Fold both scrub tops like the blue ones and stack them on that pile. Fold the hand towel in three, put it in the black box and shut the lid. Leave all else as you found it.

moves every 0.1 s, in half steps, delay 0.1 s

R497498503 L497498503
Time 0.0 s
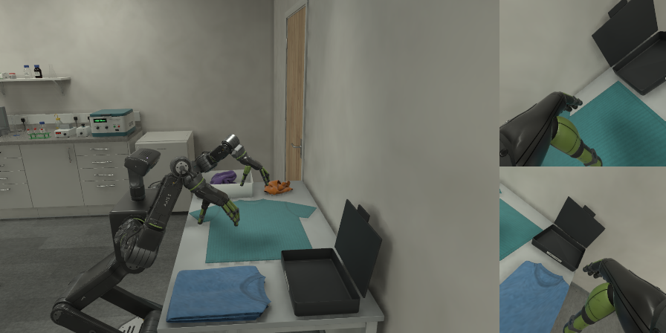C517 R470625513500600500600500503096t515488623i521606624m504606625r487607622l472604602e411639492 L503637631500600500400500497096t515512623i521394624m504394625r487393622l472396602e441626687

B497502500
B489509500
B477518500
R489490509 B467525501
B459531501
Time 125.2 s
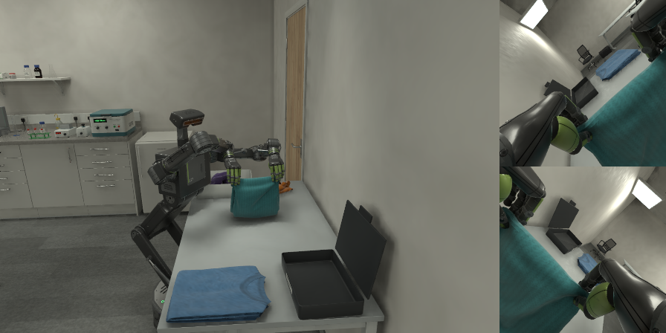C517 R481649675506595469536468412003t516531624i521550626m505549627r487548622l473549609e441589646 L530648682507594468499532595005t515472624i522452625m502453626r487453622l473451610e513643787

R512426476483490498500e450438521 L510428498484490496500
R516426471482488496500e443438523 L510428498484490496500
R518430470486484495500e448454503 L510430498486484495500
R517436467489480495500m501486491e456474477 L508434497487478496500
R520440458491476495500e458486463 L508438491490476496500
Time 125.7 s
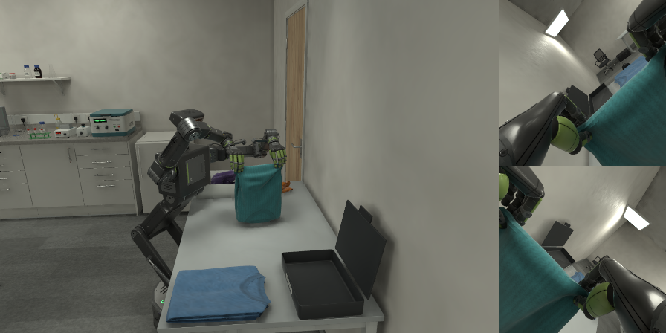C517 R486630668513589457545455422003t517532624i521551626m505550627r487548622l473549609e427574650 L533629682515589456490545588005t515472624i522452625m502453626r487453622l473451610e513637787

R524442451491476495500 L508444488490476496500
R527448448490476493500 L508450488490476496500
R528454447490476493500 L510454490491476495500
R531464447491476495500 L511464488491476495500
R534472444493476496500 L512474484493476496500
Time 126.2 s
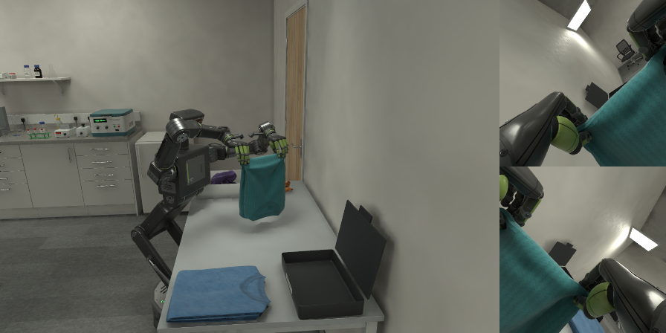C517 R494616655527584454558447438003t517532624i521551626m502549627r487547622l473549609e416573638 L537616679528584453472554580005t514472624i522452625m502453626r487453622l473451610e514631784

R538480442496474496500e472520446 L514482480497474497500
R542486441500472497500e472524446 L515482476499472499500
R546488439500472497500 L516484474499472499500
R549488439500474497500 L516488474499474499500t506461482
R551488441499474499500t502537482 L518488473499474499500
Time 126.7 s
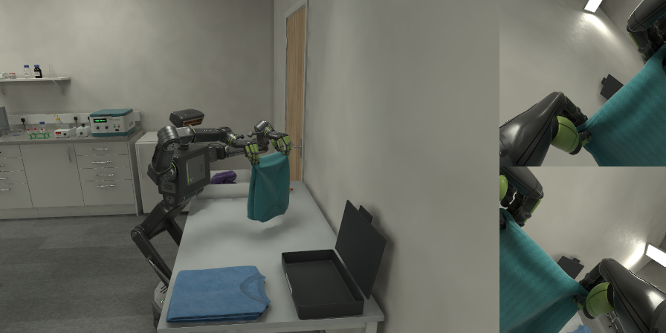C517 R505612641538583459569445454003t518532624i522552626m502549627r487547622l473549609e409579624 L542612674539582458457556571005t514472624i522452625m502453626r487453622l473451610e515626776

R552490442499476499500e496534463 L519490471500476497500
R554494443500476497500e501532470 L519490471500476497500
R551496446500476497500e505534474 L518494473500476500500
R541498456500482497500i496474487m503487492e508530480 L515494476500482500500
R529498467501488499500e508522486 L509496481499488499500
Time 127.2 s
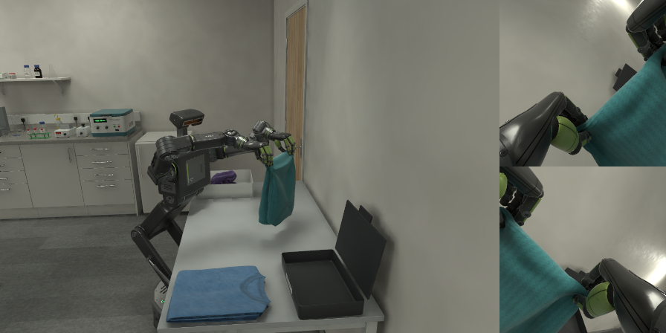C517 R521610624547582468578444472003t519533623i522552626m502549627r487547622l473549609e409588615 L549610666548582469441556558005t513472624i522453625m502452626r487453622l473451610e515622764

R515498484501492499500e504512493 L504496493499492499500
Ri496474487
hold
hold
hold
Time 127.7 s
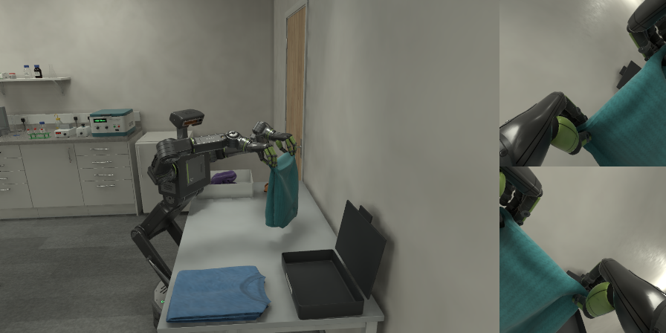C517 R524610621549582471579444476002t520533623i522552626m503549627r487547622l473549609e409590613 L550610664550582471439557555005t513472624i522453625m502452626r487453622l473451610e514621759

hold
hold
R499498504 L500498503
hold
hold
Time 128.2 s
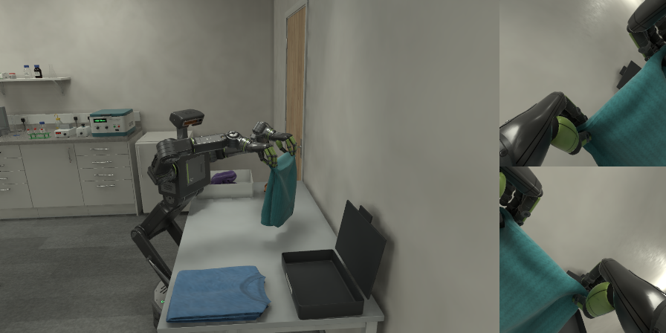C517 R525611622549582471579444475002t520533623i522552626m503549627r487547622l473549609e410590613 L550610664550582471439557555005t513472624i522453625m502452626r487453622l473451610e514621760

hold
hold
hold
hold
hold
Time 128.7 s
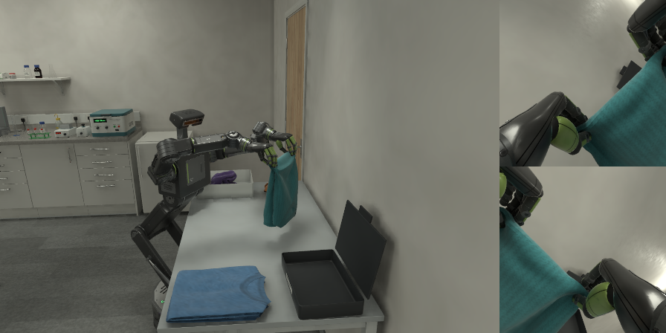C517 R525611622549582471579444475002t520533623i522552626m503549627r487547622l473549609e410590613 L550610664550582471439557555005t513472624i522453625m502452626r487453622l473451610e514621760

hold
hold
hold
hold
hold
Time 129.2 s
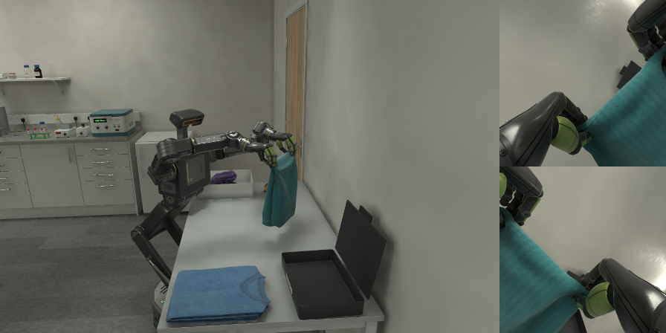C517 R525611622549582471579444475002t520533623i522552626m503549627r487547622l473549609e410590613 L550610664550582471439557555005t513472624i522453625m502452626r487453622l473451610e514621760

hold
hold
hold
hold
hold
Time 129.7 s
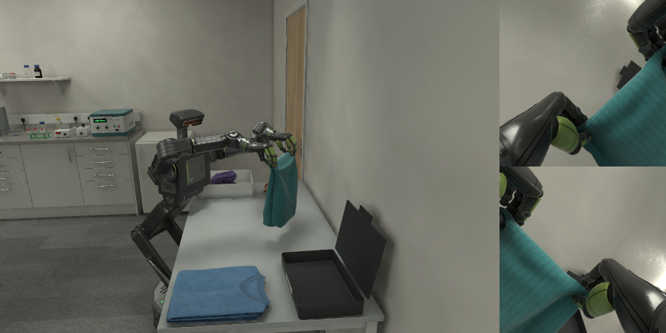C517 R525611622549582471579444475002t520533623i522552626m503549627r487547622l473549609e410590613 L550610664550582471439557555005t513472624i522453625m502452626r487453622l473451610e514621760

hold
hold
hold
hold
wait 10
B500497501
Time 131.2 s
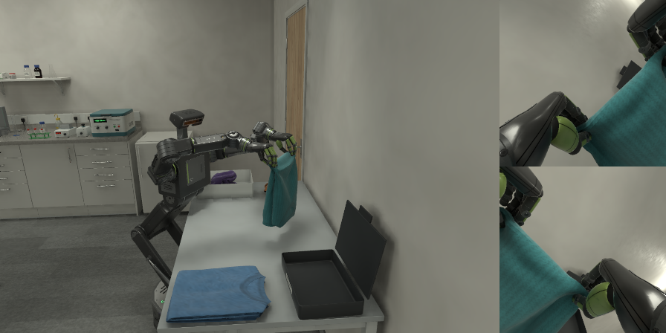C517 R525611622549582471579444475002t520533623i522552626m503549627r487547622l473549609e410590613 L550610664550582471439557555005t513472624i521453625m502452626r487453622l473451610e514621760

B499493502
B499488504
B499483506
B499478508
B498473510
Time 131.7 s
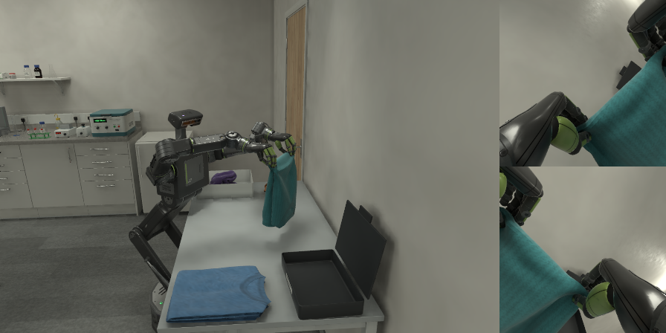C517 R523610620549582471580444477002t520533623i522552626m503549627r487547622l473549609e408590609 L548610662550582471438557554005t513472624i521453625m502452626r487453622l473451610e511621757

B498469512
B497464513
B497460514
L496498499 B497456516
B497452517
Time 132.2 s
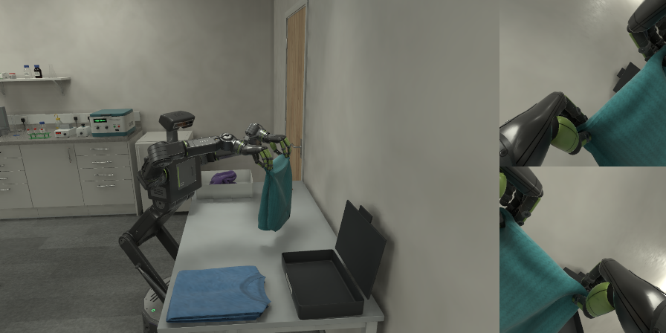C517 R518611611551582474580444480002t520533623i522552626m503549627r487547622l473549609e403590595 L541610654551582474436557551005t513472624i521453625m502452626r487453622l473451610e500621747

B497448519
B497445520
B497442521
B496440522
B496437523
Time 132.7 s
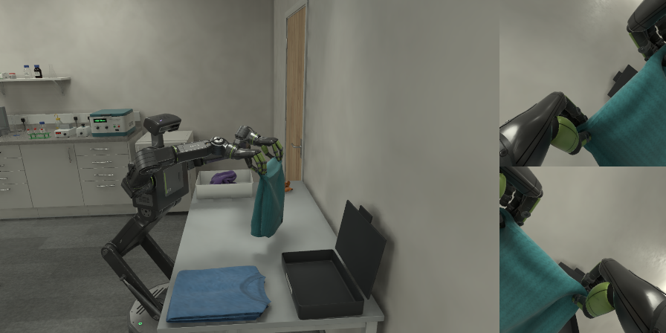C517 R511611595552582477582444486002t520533623i522552626m503549627r487547622l473549609e397590572 L530610641553582477432557547005t513472624i521453625m502452626r487453622l473451610e482621731

B496435524
B496433524
R497498497 B496432524
B497431525
B497430526
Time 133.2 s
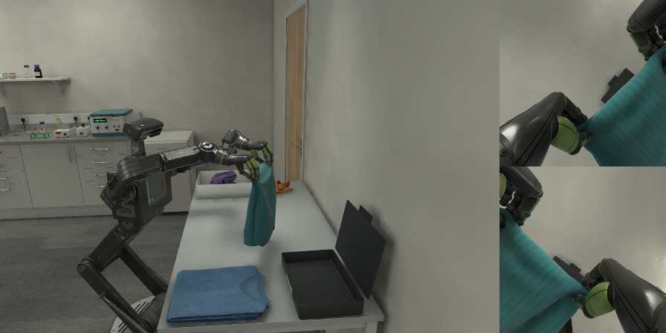C517 R502611576554582482583444493002t521533623i522552626m503549626r487547622l473549609e392590543 L518610623555582482429557540005t512472624i521453625m502452626r487453622l473451610e463621708

B496429526
B496429526
B496430525
B496431525
B496432525
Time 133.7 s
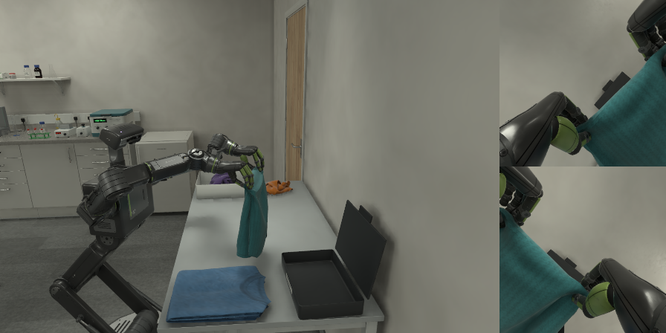C517 R496611554556582488583444501002t521533623i522552626m503548626r487547622l473549609e389590510 L507610602557582488425557533004t512472624i521453625m502452626r487453622l473451610e444621682

B496433525
B496436523
B496437522
B497440522
B497443521
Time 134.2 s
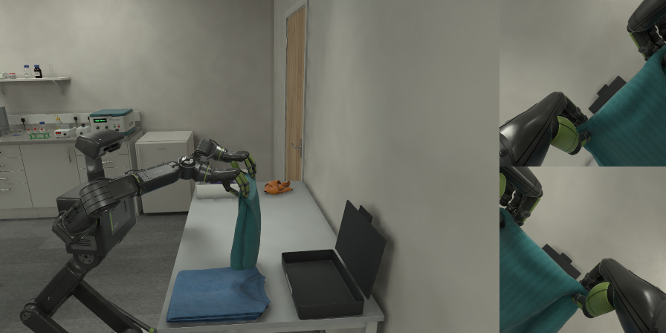C517 R492611533557582493582444509002t521533623i522552626m503548626r487547622l473549609e389590480 L499610582557582493422557526004t512472624i521453625m502452626r487453622l473451610e428621656

B497446520
B497449518
B497453517
B497457516
B497461514
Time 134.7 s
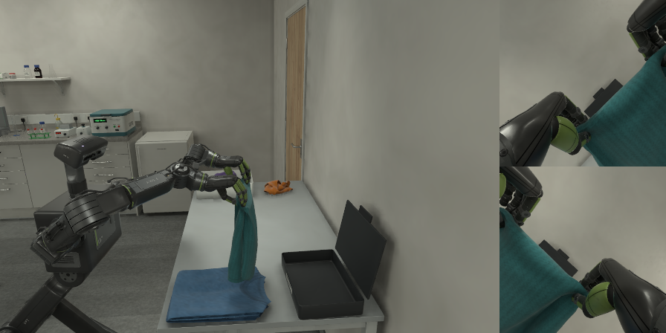C517 R490611516557582497582444515002t522534623i522552626m503548626r487547622l473549609e392590456 L493610565558582497421557521004t512472624i521453625m502452626r487453622l473451610e418621634

B498465513
B498469511
B498474509
B498479508
B499484506
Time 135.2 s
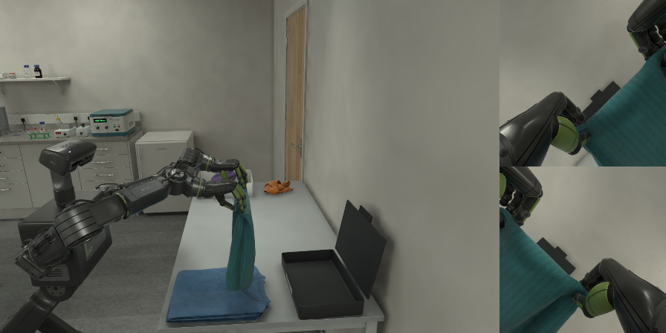C517 R490611505557582500581444518002t522534623i522552626m503548626r487547622l473549609e394590441 L491610554558582500420557517004t512472624i521453625m502452626r487453622l473451610e412621620

B499489504
B500494502
hold
hold
hold
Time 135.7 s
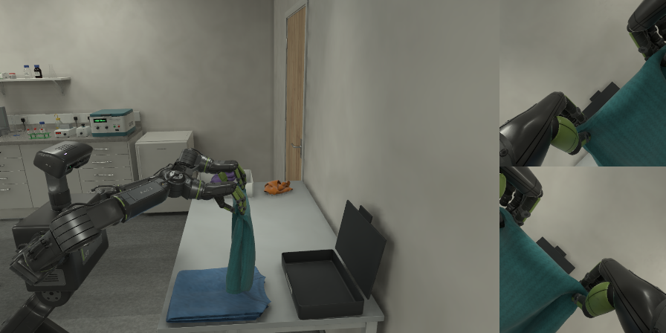C517 R490611502557582500581444519001t522534623i522552626m503548626r487547622l473549609e395590436 L490610551558582501419557516004t512472624i521453625m502452626r487453622l473451610e410621616

hold
hold
hold
hold
hold
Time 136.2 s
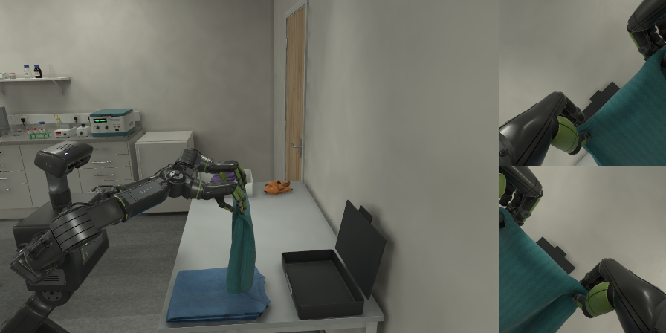C517 R490611502557582500581444519001t522534623i522552626m503548626r487547622l473549609e395590436 L490610552558582500419557516004t512472624i521453625m502452626r487453622l473451610e410621616

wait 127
R507498501 L507498501
R521498504 L518498504
R538498506500498500500 L533498506500498500500
R550498506 L543498504
R552498506499498499500 L545500504500498500500
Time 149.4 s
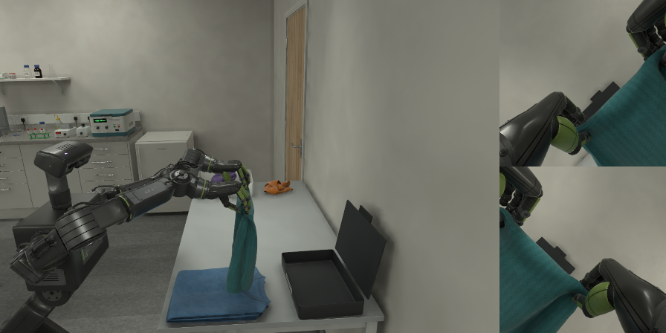C517 R494611503557582501581444520001t522534623i522553626m503548626r487547622l473549609e398591439 L494610552558582501419557515004t512472624i521453625m502452626r487453622l473451610e411621614

R550498506500498497500 L547500506
R550498506501496499500e525514535 L545500504500498500500
R550500506501496499500e527514539 L547500506500496500500
R550502506 L547502506
R550506506500496497500 L547504506500496497500
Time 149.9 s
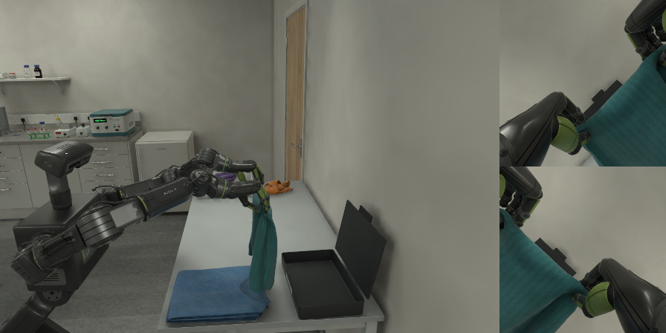C517 R509611505557582502580444522001t522534623i522553626m503548626r487547622l473549609e404595448 L508611554557582502418556514004t512472624i521453625m502452626r487453622l473451610e414620607

R551508504 L545510507499496499500
R547514503501496499500 L541516506500496500500
R533528503 L530530503
R517540502 L513542501
R492542500499500501500 L492544500499498501500
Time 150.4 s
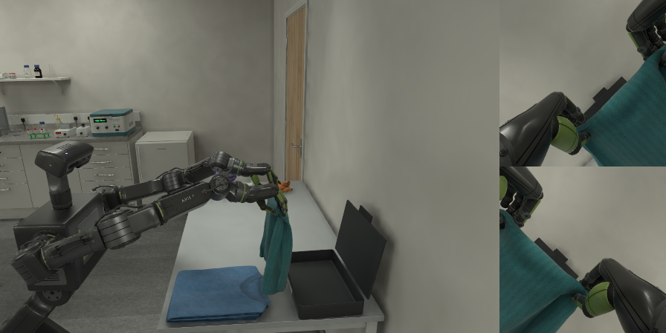C517 R522616506557582504579444524001t522534623i522553626m503548626r487547622l473549609e411603458 L520616555557582504418556512004t512472624i521453625m502452626r487453622l473451610e416621599

R469538498e492496473 L470536499e498520528
R455528496500500503500 L456526497500500503500
R448522494500500506500 L449520499500500506500
R446518496500500506500 L448518497499500507500
R448520497500500506500 L449520496499500507500
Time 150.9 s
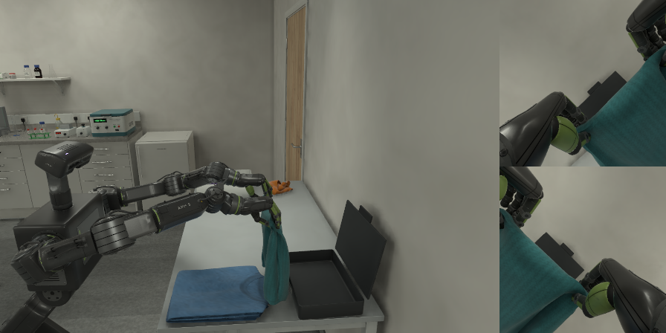C517 R515626506555584504581446525001t522534623i522553626m503548626r487547622l473549609e409602450 L513625555555583504417554511004t511472624i521453625m502452626r487453622l473451610e415627606

R446518496500500506500 L448518494500500506500
R446514496500500506500e481488471 L446514496500500506500
R446516496500500506500 L446514499500500506500
R450518497499500504500 L448520500500500506500
R452524498499498504500 L450526500500500506500e491508521
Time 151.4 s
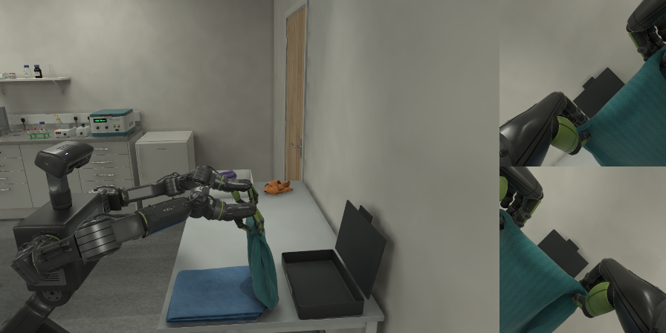C517 R501631505551586504583450524001t522534623i522553626m503548626r487547622l473549609e404600440 L499631554551586503414550511004t511472624i521453625m502452626r487453622l473451610e412631614

R453528497499498504500 L452528498500500506500
R453530497499500504500 L452528498
R453530497 L453532497499500504500
R455530498500500503500 L455532498
R456532497500500506500e491504483 L458532498500500503500
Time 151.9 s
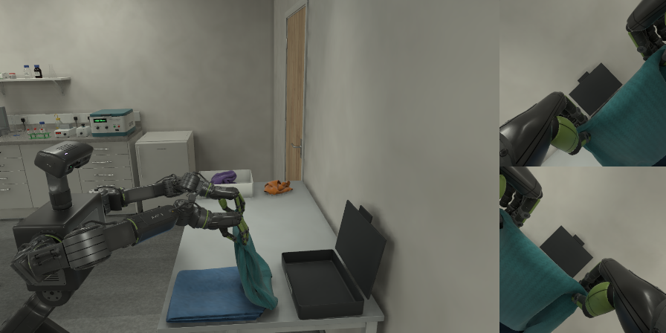C517 R489639504549587503584452525001t522534623i522552626m503548626r487547622l473549609e400601433 L486639553548588503413547511004t512472624i521453624m502453626r487453622l473451610e409635620

R456532497e491502486 L458534498500500506500
R456530497499500504500 L456534497
R456534497499500504500 L456532497500500506500
R459536497499500504500 L456532497
R459536497502500504500 L458534498499500504500e490510513
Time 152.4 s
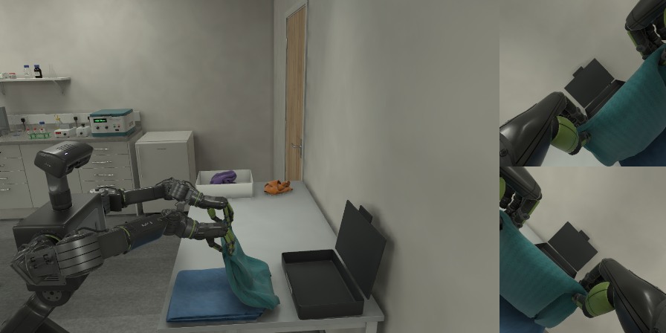C517 R477648503545589503586455525001t522534623i522552626m503548626r487547622l473549609e398603428 L475648553545589503411545511004t512472624i521453624m502453626r487453622l473451610e407639624

R458534498502500504500 L460534498500500506500
R466528498 L467526497t508460482
R474522498499500501500 L476520496
L487508499
R494500500499500501500 L494500500
